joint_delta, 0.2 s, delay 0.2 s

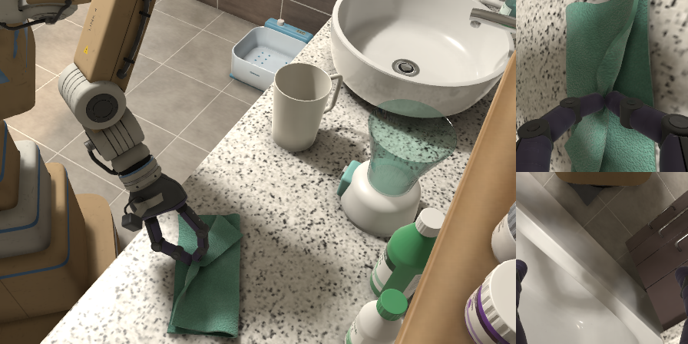R joints 119 -11 -95 80 -84 27 92, 347 4 948, 0 0 -100, 0 100 0, 126, tips 0 -74 146, 0 74 147. L joints -41 146 16 125 -48 -29 -128, 446 450 885, 53 37 -76, -20 -82 -54, 0, tips 0 10 143, 0 -6 143. Torso joints 417. Camera 827 409 1583, -59 21 -78, 25 97 7

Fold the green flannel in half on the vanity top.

R500500501501500499502500 L369508661512264423641500t500497498i500504497
